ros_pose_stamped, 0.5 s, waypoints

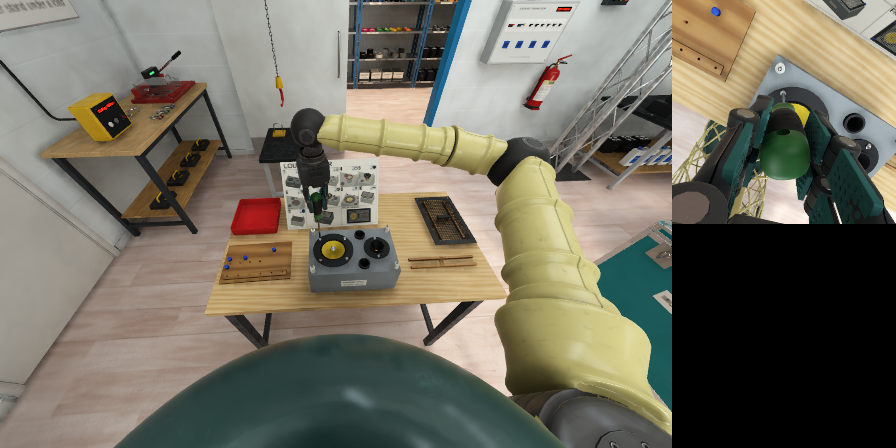R 647 8 320, 0 -1 -100, 21 -98 1, 30. Base. Head -5 48. Camera 129 -8 792, 67 -6 -74, -9 -100 0
pose: {position: {x: 0.6468, y: 0.0078, z: 0.3202}, orientation: {x: 0.994, y: 0.107, z: -0.002, w: 0.003}}
gripper: {position: 0.0303}
base: {forward: 0.0000, left: 0.0000, turn_left: 0.000}
head: {pan: -0.087, tilt: 0.839}

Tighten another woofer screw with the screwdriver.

pose: {position: {x: 0.6435, y: 0.0109, z: 0.3189}, orientation: {x: 0.808, y: 0.589, z: -0.004, w: 0.002}}
gripper: {position: 0.0000}
head: {pan: -0.086, tilt: 0.838}
